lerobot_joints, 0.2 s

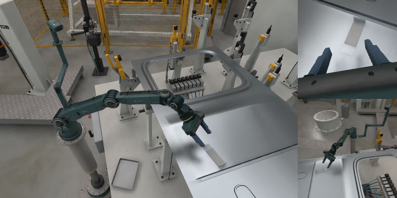R joints 25 56 32 27 43 -1, 660 -413 531, 47 -58 -67, -77 -63 0, 74. Camera 278 -788 1237, 21 69 -69, 95 -30 -1
{"j1.pos": 24.7, "j2.pos": 56.1, "j3.pos": 32.3, "j4.pos": 26.7, "j5.pos": 43.5, "j6.pos": -1.1, "grip.pos": 67}

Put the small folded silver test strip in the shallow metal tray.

{"j1.pos": 25.0, "j2.pos": 60.0, "j3.pos": 28.8, "j4.pos": 28.0, "j5.pos": 40.7, "j6.pos": -0.8, "grip.pos": 67}
